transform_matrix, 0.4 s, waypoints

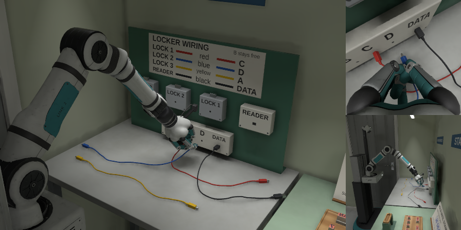R 769 -78 70, 56 -31 -76, -82 -15 -55, 15, tips 0 19 122, -21 6 82, 11 8 142, -11 8 142, 11 13 101. Base. Camera -394 -711 788, 77 48 -41, 53 -85 1
matrix: -0.056 -0.824 0.564 0.769 -0.938 -0.150 -0.311 -0.078 0.341 -0.547 -0.765 0.070; gripper: 0.015; thumb: 0.000 0.019 0.122; index: -0.021 0.006 0.082; middle: 0.011 0.008 0.142; ring: -0.011 0.008 0.142; little: 0.011 0.013 0.101
base: 0.000 0.000 0.000

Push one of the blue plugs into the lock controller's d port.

matrix: -0.056 -0.820 0.569 0.795 -0.939 -0.150 -0.309 -0.078 0.339 -0.552 -0.762 0.064; gripper: 0.001; thumb: 0.000 0.027 0.111; index: -0.020 0.006 0.092; middle: -0.001 0.006 0.137; ring: 0.001 0.005 0.136; little: 0.018 0.009 0.094
